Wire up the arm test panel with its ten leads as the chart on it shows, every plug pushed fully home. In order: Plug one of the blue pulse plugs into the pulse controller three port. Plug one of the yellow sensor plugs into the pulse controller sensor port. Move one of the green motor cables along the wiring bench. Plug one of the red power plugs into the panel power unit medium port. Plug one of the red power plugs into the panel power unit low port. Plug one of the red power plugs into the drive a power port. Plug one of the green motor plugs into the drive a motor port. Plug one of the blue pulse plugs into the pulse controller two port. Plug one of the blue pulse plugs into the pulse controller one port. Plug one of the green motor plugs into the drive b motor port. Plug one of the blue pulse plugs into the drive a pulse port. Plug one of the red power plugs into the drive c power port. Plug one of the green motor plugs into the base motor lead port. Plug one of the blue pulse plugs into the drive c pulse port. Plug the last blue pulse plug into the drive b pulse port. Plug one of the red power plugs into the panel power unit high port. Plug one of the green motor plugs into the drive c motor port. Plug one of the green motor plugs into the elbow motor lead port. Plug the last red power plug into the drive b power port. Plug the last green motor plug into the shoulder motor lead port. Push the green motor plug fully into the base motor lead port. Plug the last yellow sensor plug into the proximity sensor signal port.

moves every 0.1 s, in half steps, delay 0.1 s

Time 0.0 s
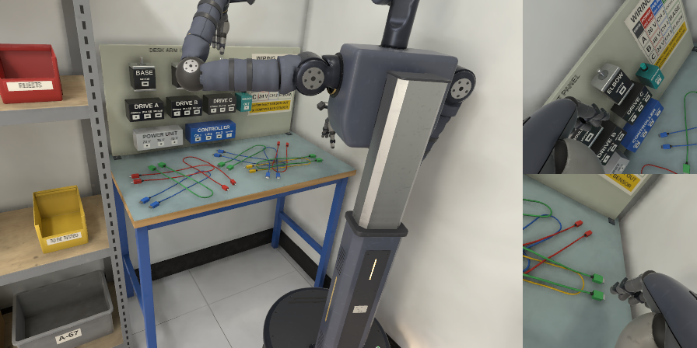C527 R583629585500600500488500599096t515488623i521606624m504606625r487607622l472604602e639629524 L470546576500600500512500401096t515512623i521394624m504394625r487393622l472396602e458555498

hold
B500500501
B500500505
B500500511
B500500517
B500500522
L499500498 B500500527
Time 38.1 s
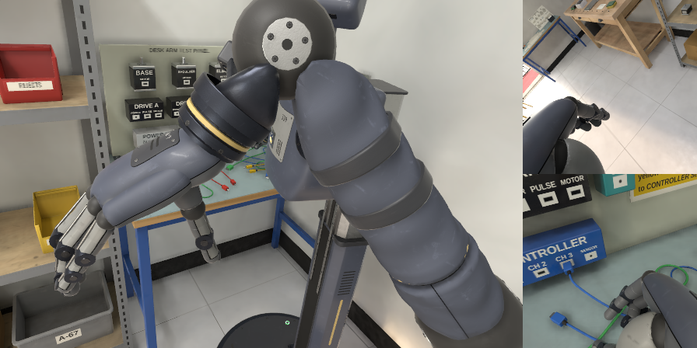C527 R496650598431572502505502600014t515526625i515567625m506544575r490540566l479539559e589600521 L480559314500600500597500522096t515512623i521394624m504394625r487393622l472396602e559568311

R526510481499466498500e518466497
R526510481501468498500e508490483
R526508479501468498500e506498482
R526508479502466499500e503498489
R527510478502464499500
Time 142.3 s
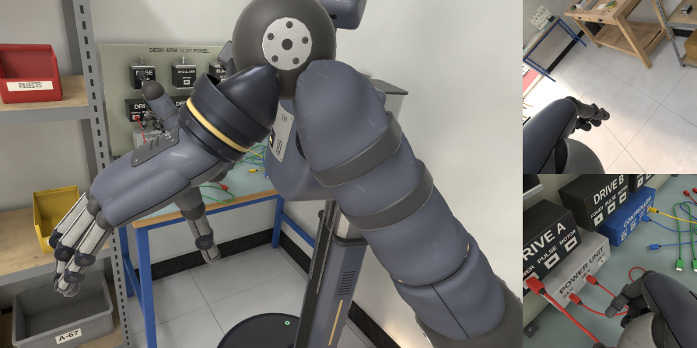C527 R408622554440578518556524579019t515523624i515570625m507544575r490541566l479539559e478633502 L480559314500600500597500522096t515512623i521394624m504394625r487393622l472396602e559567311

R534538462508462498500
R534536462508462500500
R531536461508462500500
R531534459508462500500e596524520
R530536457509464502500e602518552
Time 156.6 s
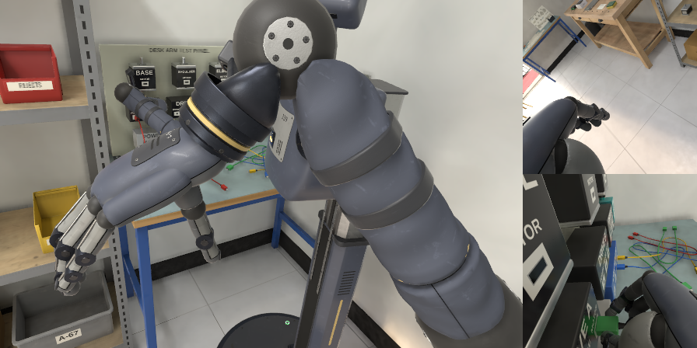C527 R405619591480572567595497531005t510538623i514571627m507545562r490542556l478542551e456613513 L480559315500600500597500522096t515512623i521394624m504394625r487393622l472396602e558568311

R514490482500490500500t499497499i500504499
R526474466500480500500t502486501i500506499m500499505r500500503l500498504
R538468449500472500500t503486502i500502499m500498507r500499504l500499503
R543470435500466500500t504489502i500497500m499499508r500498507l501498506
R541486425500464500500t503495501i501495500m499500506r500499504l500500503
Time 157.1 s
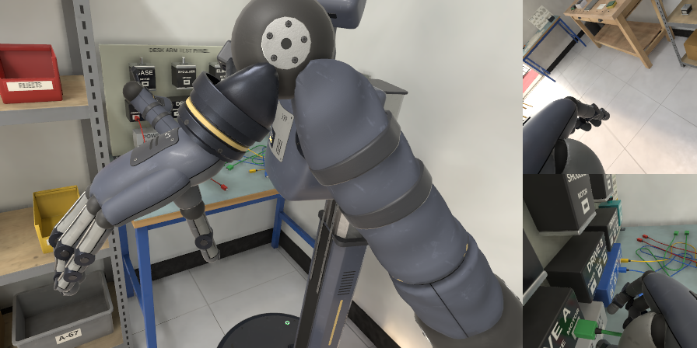C527 R412613580467572561587497550019t512525624i514575625m507543569r490541560l478540554e465623505 L480559315500600500597500522096t515512623i521394624m504394625r487393622l472396602e559568311

R538506422500464500500i501496500m500500505r500500504l500500503
R531522430499464498500m500500502r500500502l500500502
R525528444499462498500t501500500m500500502r500500502e575544472
R518528452498462501500t501500500i500499500r500500502e574538481
R516528457498464501500r500500502l500500501e574534497
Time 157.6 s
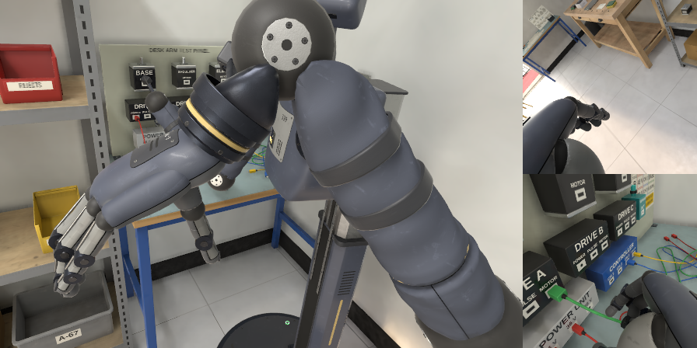C527 R419618562448573545564498577019t515523624i515572626m506543574r490541565l478540558e485636495 L480559314500600500597500522096t515512623i521394624m504394625r487393622l472396602e559568311

R513526455500464500500r500499501e578530513
R511526456500462500500e580526529
R509526456498462501500l501499501e577522536
R508528459498462501500e575516551
R510528458498462499500e579510566
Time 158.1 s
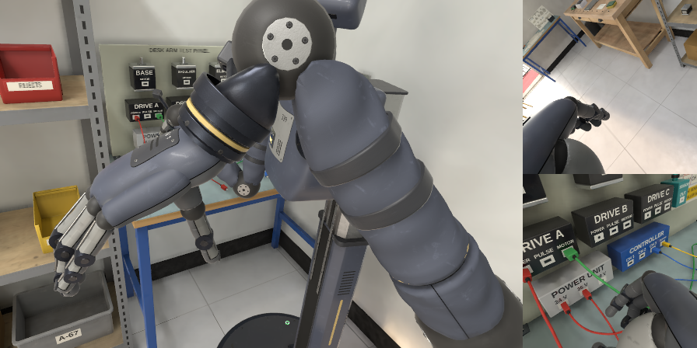C527 R421625549436573524534498594019t515523624i515571626m506543574r490540566l479539560e506642503 L480559314500600500597500522096t515512623i521394624m504394625r487393622l472396602e559568311

R512528458499462498500e582500576
R514528457500462500500e579492581
R512526460498462501500e573486582
R512524460498462499500e564484564
R510526458498462499500e562484540
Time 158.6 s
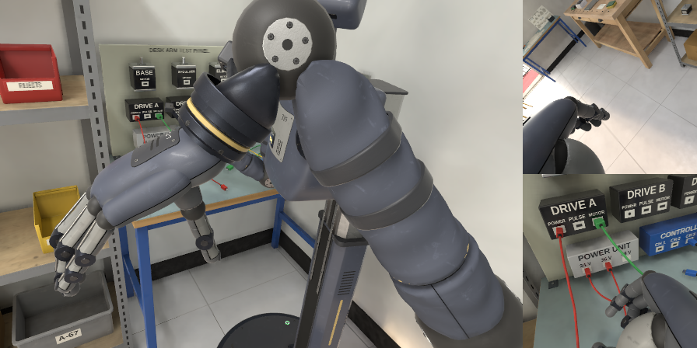C527 R425632536432573500499498600019t515523624i515571626m506543574r490540566l479539560e526640523 L480559315500600500597500522096t515512623i521394624m504394625r487393622l472396602e559568311

R509528456498462501500e559486520
R507528457500462500500e555486513
R509528456500462500500
R511530456500462500500
R511530456500462500500
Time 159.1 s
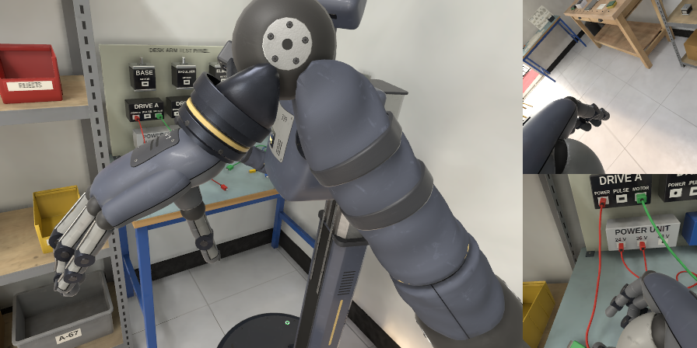C527 R427640523437574477464499593019t515523624i515571626m506543574r490540566l479539560e540636529 L480559314500600500597500522096t515512623i521394624m504394625r487393622l472396602e559568311

R509530454498462499500
R509526454499462498500e521470550
R509524456500462500500
R507526457500462500500
R507528457499462498500
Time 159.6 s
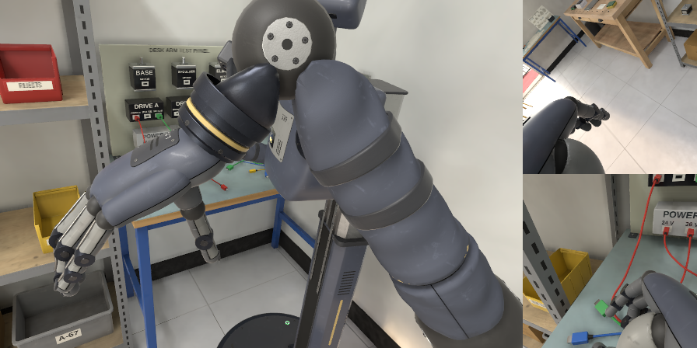C527 R430648510449574456434499575019t515523624i515571626m506543574r490540566l479539560e546628541 L480559314500600500597500522096t515512623i521394624m504394625r487393622l472396602e559568311

R508526459499464498500
R507526463500466500500
R505522470500470500500
R504518476500478500500
R502508485498488501500
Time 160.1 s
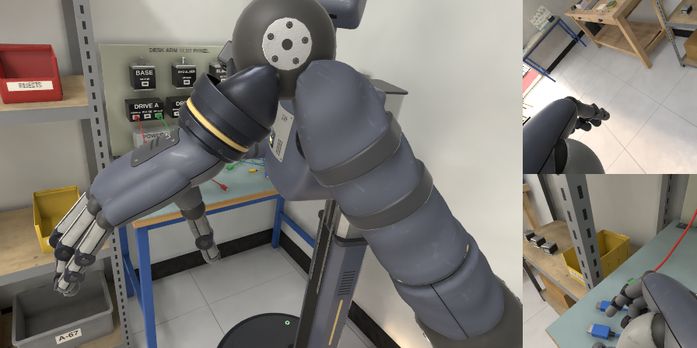C527 R432654500464575444415500553019t515523624i515571626m506543574r490540566l479539560e542622552 L480559315500600500597500522096t515512623i521394624m504394625r487393622l472396602e559568311

hold
R500500500
hold
R496502501i500499500
R485518504500502500500t500505499i500493499l500500499e485506500
R472536505500504500500t500501500i500498500l500501500
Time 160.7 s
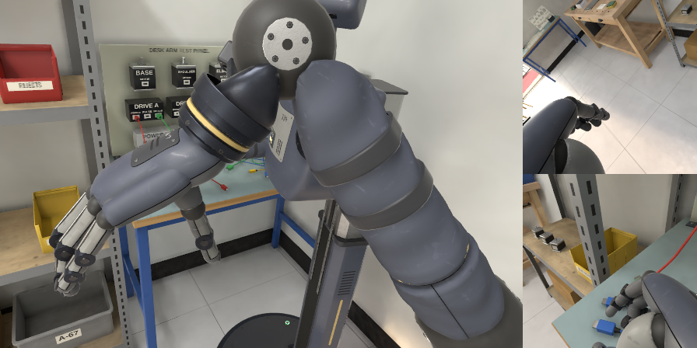C527 R432655499465574443414500552019t515523624i515571626m506543574r490540566l479539560e541622552 L480559315500600500597500522096t515512623i521394624m504394625r487393622l472396602e559568311

R470546506t501507499i501493498m500500499r500500499l500500499
R476546504t500499500i500502500m500500501r500501500l500500501
R484538502502502499500
R492528500t500497501m500500501r500500501
R498514499
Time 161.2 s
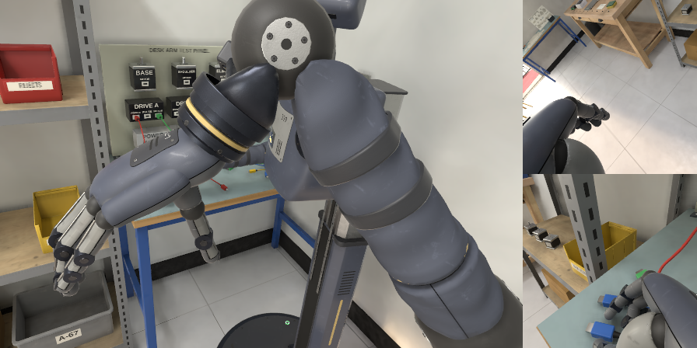C527 R426666500464574444416500554015t515526624i516569625m506543575r490541566l479539560e537627548 L480559315500600500597500522096t515512623i521394624m504394625r487393622l472396602e559568311

R500508500
Rt499505499i500494499m500500498r500500499l500500499
Rt499509498i501490498m500500497r500500497l501500497
Rt499512497i501488497m500500497
Rt500522493i502479493m500500497r500500497l501500497
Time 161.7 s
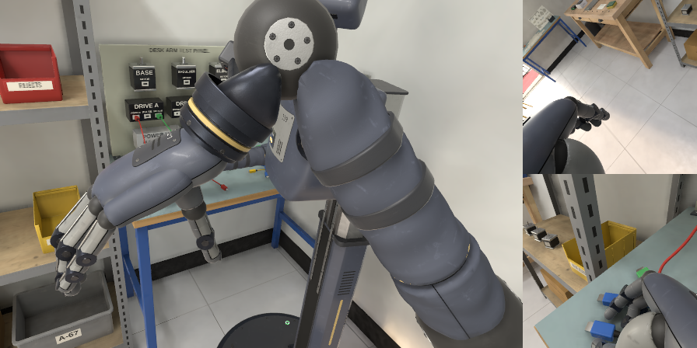C527 R425666500464574444416500554007t518531623i516563624m506543572r490540565l479539558e537627548 L480559314500600500597500522096t515512623i521394624m504394625r487393622l472396602e559568311

R501504502t502532485i505470485m500500497r500500497l500500497
Rt503533484i506469484m500500497
Rt503533484i507468483m500500497r500500497l500500498
Rm500500497r500500497l500501498
Rt503533483m500500497l501501498
